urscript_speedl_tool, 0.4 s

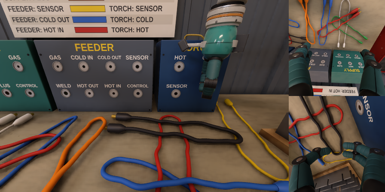R 156 104 255, 0 100 -1, 48 0 88, 26, tips 0 -22 130, 12 21 131, -12 21 130. L -360 -99 130, -1 99 15, -100 0 -2, 126, tips 0 75 145, 12 -74 147, -12 -74 147. Base. Head 0 23. Camera 211, 0 39 92, 100 0 0

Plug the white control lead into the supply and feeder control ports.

speedl(in_tool([-0.064, 0.047, 0.117, 0.00, 0.00, 0.14]), a=5) # right
rq_move(201) # right
set_thumb([0.000, 0.000, 0.000]) # right
set_index([0.000, 0.000, 0.000]) # right
set_middle([0.000, 0.000, 0.000]) # right
speedl(in_tool([0.000, 0.000, 0.000, 0.00, 0.00, 0.00]), a=5) # left
rq_move(0) # left
set_thumb([0.000, 0.000, 0.000]) # left
set_index([0.000, 0.000, 0.000]) # left
set_middle([0.000, 0.000, 0.000]) # left
set_base([0.000, 0.000, 0.000])
set_head([0.00, 0.00])
